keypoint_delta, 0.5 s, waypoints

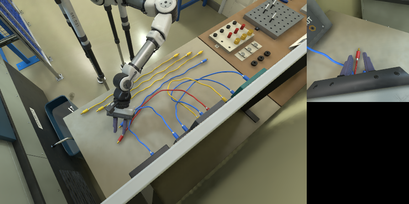R -156 716 199, -14 70 -70, -98 0 19, 29. Base. Camera 769, -1 90 43, 100 1 0

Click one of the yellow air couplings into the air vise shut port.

R505533479488501501490502507 B500500500
